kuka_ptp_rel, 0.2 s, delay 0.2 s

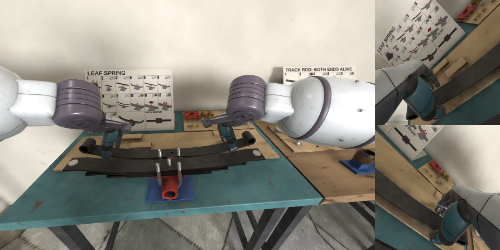R joints 126 53 -83 127 54 -94 65, 689 -191 56, 0 -24 -97, 100 1 0, 53, tips 21 21 153, 30 95 155, 6 95 154. L joints -23 125 60 128 61 -76 73, 684 236 55, 0 24 -97, -100 -1 0, 53, tips 21 -21 153, 30 -95 155, 6 -95 155. Torso joints 276. Base. Head -4 31. Camera 269 -6 398, 85 -6 -52, -7 -100 0

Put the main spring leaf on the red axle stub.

R: PTP_REL {A1 -0.07, A2 -0.06, A3 -0.03, A4 -0.01, A5 -0.09, A6 0.00, A7 0.06}
R: GRIP(46.3)
R: SET_thumb({thumb_x 0.2, thumb_y 4.7, thumb_z 0.0})
R: SET_index({index_x 0.0, index_y -4.1, index_z 0.0})
R: SET_middle({middle_x 0.0, middle_y -3.2, middle_z 0.0})
L: GRIP(45.6)
L: SET_thumb({thumb_x -0.1, thumb_y -4.6, thumb_z 0.0})
L: SET_index({index_x 0.0, index_y 5.2, index_z 0.0})
L: SET_middle({middle_x -0.8, middle_y 4.2, middle_z 0.0})
